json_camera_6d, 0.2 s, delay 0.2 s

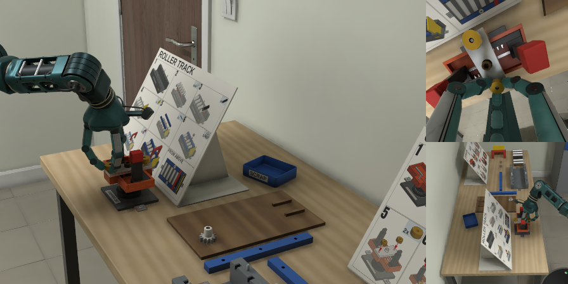R -235 49 1321, -1 92 38, -43 34 -84, 19, tips 0 -19 152, 16 9 152, -14 8 152. Base. Camera 646, 1 -92 -38
{"arm": {"position": [-0.235, 0.049, 1.321], "rotation": [0.904, 0.172, -0.391, -0.428, 0.341, -0.837], "gripper": 0.019, "thumb": [0.000, -0.019, 0.152], "index": [0.016, 0.009, 0.152], "middle": [-0.014, 0.008, 0.152]}, "base": [0.000, 0.000, 0.000]}

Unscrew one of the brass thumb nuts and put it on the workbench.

{"arm": {"position": [-0.233, 0.048, 1.322], "rotation": [0.840, 0.216, -0.497, -0.542, 0.315, -0.779], "gripper": 0.022, "thumb": [0.000, -0.021, 0.152], "index": [0.017, 0.009, 0.153], "middle": [-0.015, 0.008, 0.152]}, "base": [0.000, 0.000, 0.000]}
